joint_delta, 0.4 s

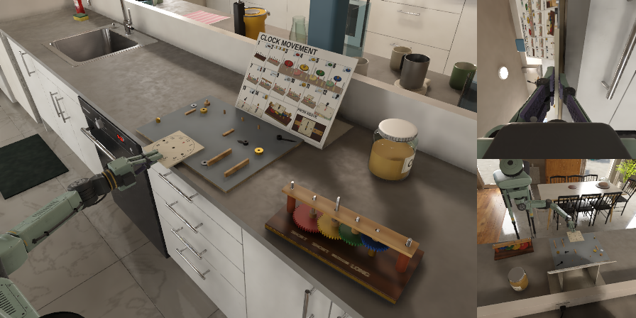R joints -89 85 100 74 -15 33 21, 839 401 14, 95 -30 0, 0 0 -100, 6. Torso joints 615. Base. Camera 175 -359 719, 67 44 -60, 52 -85 -5

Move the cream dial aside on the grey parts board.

R499497499500502500501495 B500500500
